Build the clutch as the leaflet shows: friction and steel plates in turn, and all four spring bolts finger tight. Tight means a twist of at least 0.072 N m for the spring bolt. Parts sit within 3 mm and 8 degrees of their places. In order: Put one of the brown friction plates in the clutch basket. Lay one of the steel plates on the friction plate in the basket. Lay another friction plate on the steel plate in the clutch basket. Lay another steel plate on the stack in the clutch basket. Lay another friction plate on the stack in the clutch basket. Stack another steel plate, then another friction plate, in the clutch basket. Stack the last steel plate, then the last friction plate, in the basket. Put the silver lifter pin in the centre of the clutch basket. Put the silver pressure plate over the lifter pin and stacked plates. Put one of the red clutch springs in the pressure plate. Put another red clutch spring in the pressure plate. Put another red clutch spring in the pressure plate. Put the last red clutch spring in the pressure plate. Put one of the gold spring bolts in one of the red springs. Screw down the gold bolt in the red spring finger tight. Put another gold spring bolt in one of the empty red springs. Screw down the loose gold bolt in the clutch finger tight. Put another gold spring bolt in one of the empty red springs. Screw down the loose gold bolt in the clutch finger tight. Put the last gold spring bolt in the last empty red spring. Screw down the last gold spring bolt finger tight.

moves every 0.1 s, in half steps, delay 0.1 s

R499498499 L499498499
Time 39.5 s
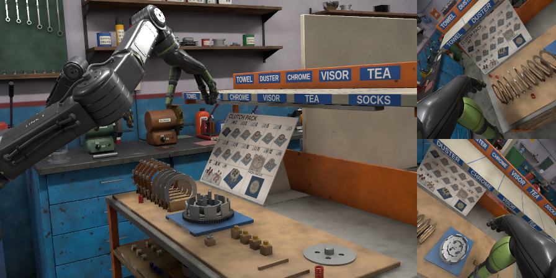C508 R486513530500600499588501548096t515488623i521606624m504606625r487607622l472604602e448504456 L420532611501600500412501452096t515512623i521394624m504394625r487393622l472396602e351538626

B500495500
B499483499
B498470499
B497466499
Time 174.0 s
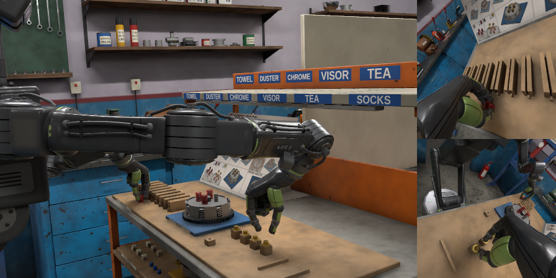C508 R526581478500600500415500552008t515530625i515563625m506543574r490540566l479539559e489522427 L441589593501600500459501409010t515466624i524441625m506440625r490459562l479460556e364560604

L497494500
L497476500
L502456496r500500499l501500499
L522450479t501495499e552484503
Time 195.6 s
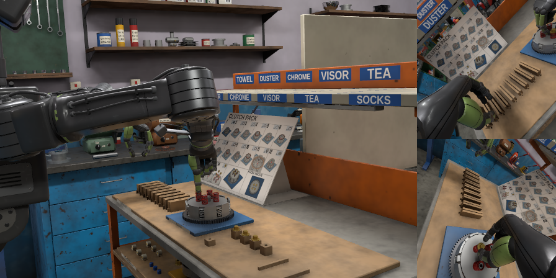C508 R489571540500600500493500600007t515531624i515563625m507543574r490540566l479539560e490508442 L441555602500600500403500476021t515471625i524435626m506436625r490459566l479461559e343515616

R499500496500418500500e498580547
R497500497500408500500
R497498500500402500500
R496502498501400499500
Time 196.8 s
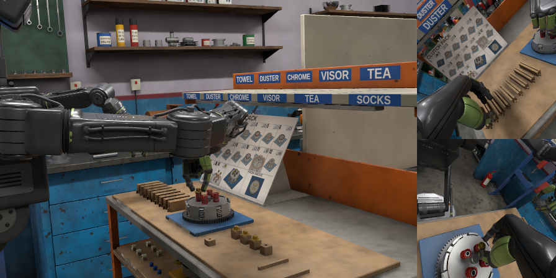C508 R489572539500600500407500536007t515531624i515563625m507544574r490540566l479539560e487525465 L441555602500600500403500476021t515471625i524435626m506436625r490459566l479461559e343515616

Rt500503500i500494500
Rt500499500i501494500
Rt500504499i500497499
Rt501510497i501493497m500500499r500500498l500500499
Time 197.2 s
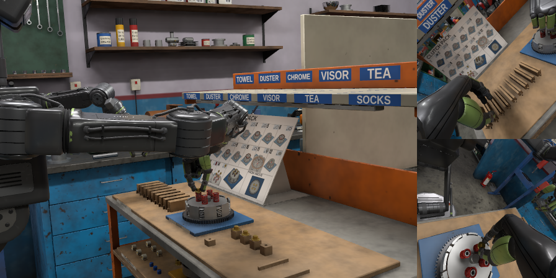C508 R489572540500600500407500536003t515532625i516557626m507544574r490540566l479539560e487525465 L441555602500600500403500476021t515471625i524435626m506436625r490459566l479461559e343515616

R500500497500508500500t501512497i501491497m500500497r500500497l500500498
R500500497500536500500t501512497i501491497l500500497e509498463
R500500497500566500500t501512497i502490497m500500497r500500497
R502502496500590500500t502514496i502490496m500500497r500500497l501501498
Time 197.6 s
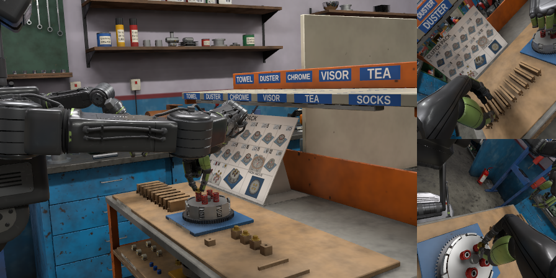C508 R489572540500600500415500553000t514535625i516555625m507544571r490540564l479539557e489525457 L441555602500600500403500476021t515471625i524435626m506436625r490459566l479461559e343514616

R502502496501598499500t502515495i502489495m500500497r500500497l501501498e512488414
R502502496501592499500t503515495i502487495m500500497r500500497l501501498e507468429
R500500497501582501500t503516495m500500497l500500498
R500500497501576501500t503517494i502485494m500500497r500501498l500500498e504462469
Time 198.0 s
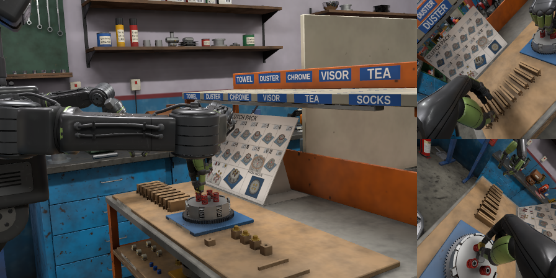C508 R489572540501600500461501592000t514536624i517555625m507544568r490540560l479540555e490521444 L441555602500600500403500476021t515471625i524435626m506436625r490459566l479461559e343514616

R500502497501572499500t504518494i502485494m500500497r500501498l500501498
R500500497501570499500e499456496
R499502496500570500500m500501498r500501498l500501499
R499502496500572500500
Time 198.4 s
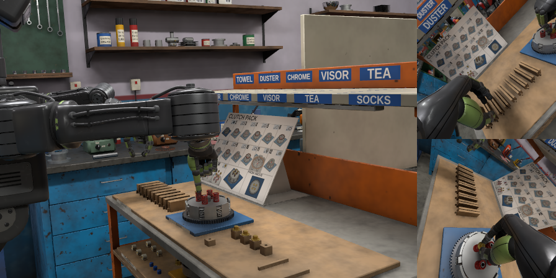C508 R489572539500600500516500599000t513535624i516555625m507544564r490541558l479541552e490512440 L441555602500600500403500476021t515471625i524435626m506436625r490459566l479461559e343515616

R500502497500576500500
R500502497500588500500t505518494r500501499l500500499
R499502496499598501500e494498575
R499502496499604501500
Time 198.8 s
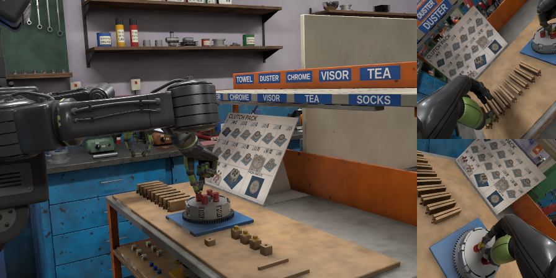C508 R489572539500600501568500573000t513535624i516555625m507545563r490542557l478542551e490511446 L441555602500600500403500476021t515471625i524435626m506436625r490459566l479461559e343515616

R499502496499606499500
R497502497499606499500e477510597
R497502497499606501500
R497502497499604501500e465492588
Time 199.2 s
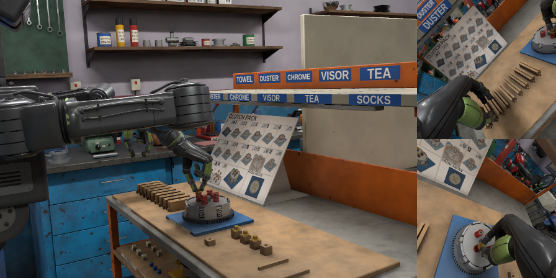C508 R489572539500600501600500493000t513536624i516555625m507545563r490543556l478542551e486512469 L441555602500600500403500476021t515471625i524435626m506436625r490459566l479461559e343515616

R497502497499604501500t507519493e457462588
R497502497499606501500e456470578
R496502498499606501500
R497502500499604501500e465528556
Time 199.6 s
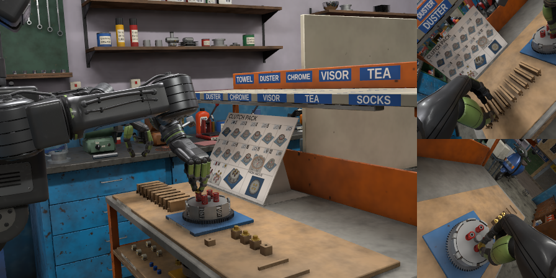C508 R489572539501600501565500424000t513536624i516555625m507545563r490543556l478542551e477508485 L441555602500600500403500476021t515471625i524435626m506436625r490459566l479461559e343514616

R497502497500604503500e465514553
R499502499500574503500
R499502499501532501500
hold
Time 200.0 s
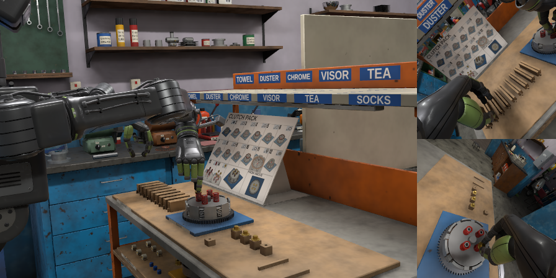C508 R489572539501600500508500400000t514536624i516555625m507545563r490543556l478542551e473511492 L441555602500600500403500476021t515471625i524435626m506436625r490459566l479461559e343515616

hold
R499500499500494503500t506516495i503486495e494490506
R500498497499482501500t503507498i501494498e499492501
R500498497500448500500t500499500i500501500e516506479
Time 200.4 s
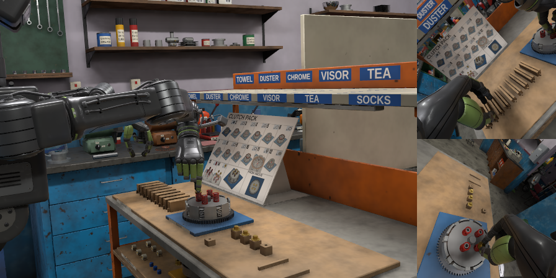C508 R489572539500600500508500400000t514536624i516555625m507545563r490543556l478542551e472510492 L441555602500600500403500476021t515471625i524435626m506436625r490459566l479461559e343514616

R502498496501416501500t499497500i499502500
R502498496501402501500t499496500i499504500
R500498497500400500500t500495500i499506500m500500502r500498502l500499501
R497498497500400500500t501496500m500500504r500498506l501498505
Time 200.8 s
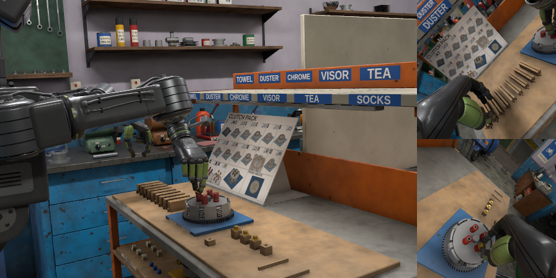C508 R489572539500600500559500419004t514532625i516558626m507545563r490543556l478542551e477507485 L441555602500600500403500476021t515471625i524435626m506436625r490459566l479461559e343515616

R499496499500400500500t501498500m500499504l500499504
R500496497500402500500t501501500m499499507l500499503e524470435
R500498497500400500500m499500504r500500502l500500502
R499498499500400500500m500501504r500500502
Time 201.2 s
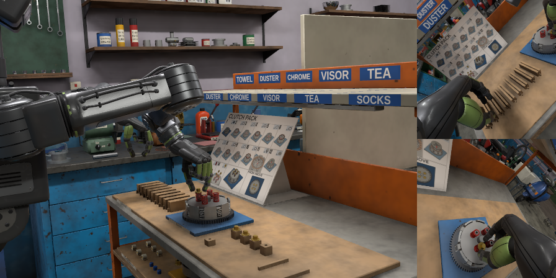C508 R489572539500600500600500492009t515530625i515564626m506544570r490541562l478540555e485500467 L441555602500600500403500476021t515471625i524435626m506436625r490459566l479461559e343514616

R499498499500400500500m500500502r500500502l501500502e522496416
R501498499500402500500m500500502r500500502
R501498499501404501500m500500502r500500502l500500502e512502422
R500498500501410501500m500500502r500500502l500500502
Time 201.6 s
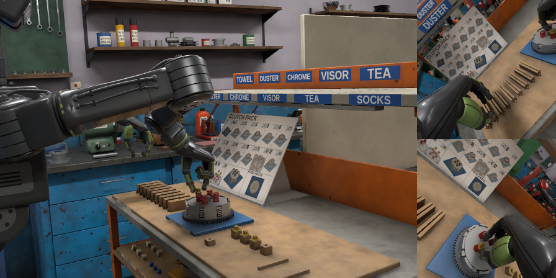C508 R489572539500600499583500556008t515531625i515564626m506544572r490540564l479539558e488500454 L441555602500600500403500476021t515471625i524435626m506436625r490459566l479461559e343514616

R499498499501418501500
R500500497501426501500
R501498499501434501500
R501496499501438501500
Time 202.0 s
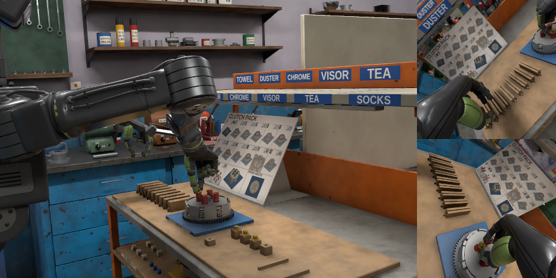C508 R489572539500600500532500595008t515531625i515564626m506544574r490540566l478539559e489501443 L441555602500600500403500476021t515471625i524435626m506436625r490459566l479461559e343514616

R500496500500438500500e507546496
R499498499500434500500e508576503
R500500497500430500500e505594514 Le501502501
R500500497500424500500e499590534
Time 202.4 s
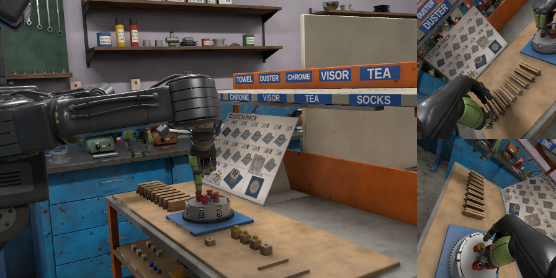C508 R489571540500600500478500598008t515531625i515564626m506544574r490540566l478539559e491516443 L441555602500600500403500476021t515471625i524435626m506436625r490459566l479461559e343515616

R497500497500412500500
R497500497500402500500
R496500498500400500500
R496500498500416500500
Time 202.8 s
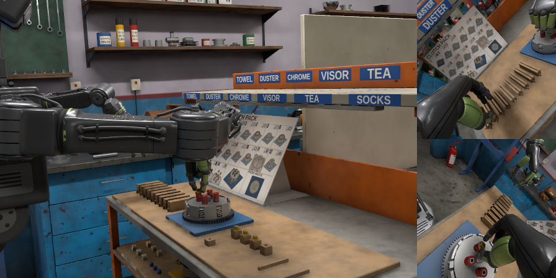C508 R489572539500600500428500569008t515531625i515564626m506544574r490540566l478539559e489525453 L441555602500600500403500476021t515471625i524435626m506436625r490459566l479461559e343515616

R497498497500454500500
hold
R500498494500498497500
hold
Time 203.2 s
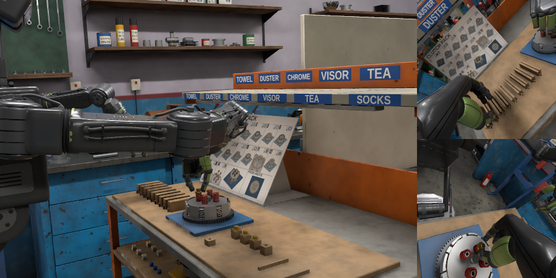C508 R488572540499600500407499536008t515530625i515564626m506544574r490540566l478539559e487525465 L441555602500600500403500476021t515471625i524435626m506436625r490459566l479461559e343515616

hold
Rt500506500i501494500
hold
Rt500503500i501493500
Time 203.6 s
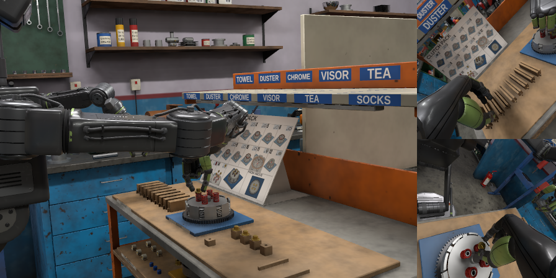C508 R489572539500600500407500536006t515532625i515562626m506544574r490540566l478539559e487525465 L441555602500600500403500476021t515471625i524435626m506436625r490459566l479461559e343515616

Rt500499500i500494500
Rt501507498i501494498m500500499r500500499
Rt501512497i502490496m500500497r500500498l501500498
Rt501513497i502490496r500500497
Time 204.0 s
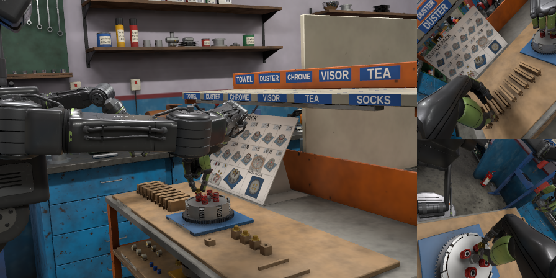C508 R488572540500600500407500536002t515533625i516556626m506544574r490540566l478539559e487525465 L441555602500600500403500476021t515471625i524435626m506436625r490459566l479461559e343515616

Rt501513497m500500497r500500497l500500497
R500500497500512500500t501513496i501489496m500500497r500500497
R500502497500540500500t502514495i502487495m500500497r500500497l500500498e511498462
R500502497500568500500t501515495i502486495m500500497r500500497l501501498
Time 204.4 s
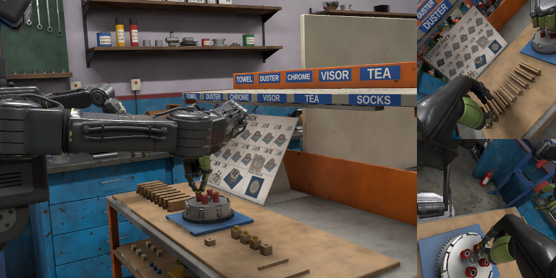C508 R489572540500600500410500543000t515536625i516556625m506544570r490540562l479539556e488525460 L441555602500600500403500476021t515471625i524435626m506436625r490459566l479461559e343515616

R500502497500590500500t502516495m500500497l501501498
R502502496500598500500t502517494i503485494m500500497r500501498l500501498
R502502496501590501500t503519493i503484493m500500497r500501498l500500498e507466435
R500502497503582500500
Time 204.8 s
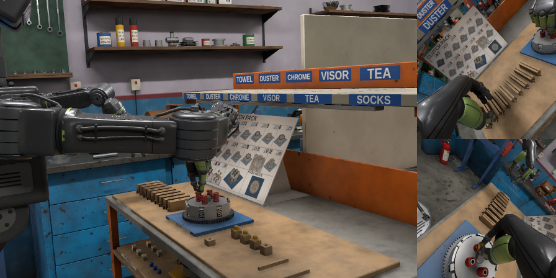C508 R489572540500600499455501589000t514536625i517555626m506544566r490541559l479541553e490521444 L441555602500600500403500476021t515471625i524435626m506436625r490459566l479461559e343515616

R500502497501576499500m500501498r499501498l500501498
R500502497500572500500
R500502497500570500500e499460499
R500502497500572500500m500500499r500501499
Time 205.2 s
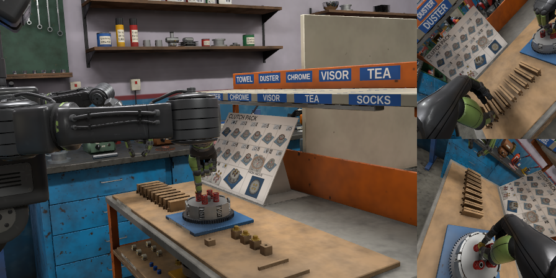C508 R489572539500600500503500600000t514536625i516555625m506545564r490542557l478541552e491515440 L441555602500600500403500476021t515471625i524435626m506436625r490459566l479461559e343515616

R500502497500576500500
R502502496500578500500
R499502496500588500500
R499502496501600499500
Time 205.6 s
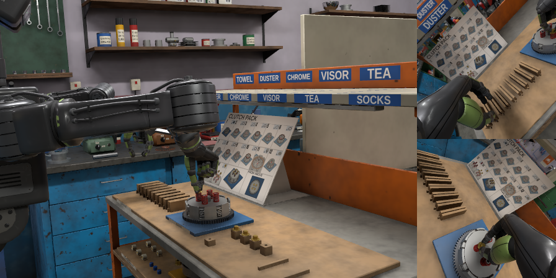C508 R489572539500600500556501583000t514536625i516555625m507545563r490543556l478542551e490510444 L441555602500600500403500476021t515471625i524435626m506436625r490459566l479461559e343515616

R499502496501604499500e490500585
R499502496500606500500
R499502496499606501500
R499502496499606501500t505520493i503485494e472514590
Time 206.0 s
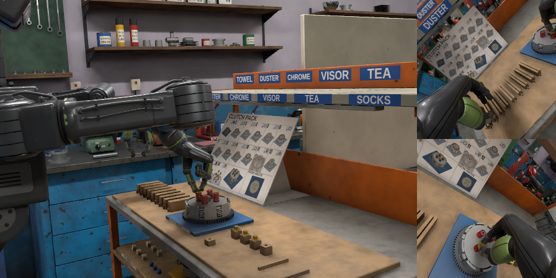C508 R489572539500600501598500521000t514536625i516555625m507545563r490543556l478542551e488511460 L441555602500600500403500476021t515471625i524435626m506436625r490459566l479461559e343515616

R497502497497606500500e464486590
R497504497497606500500e455462589
R497502497499606499500e456472575
R499502499500606500500
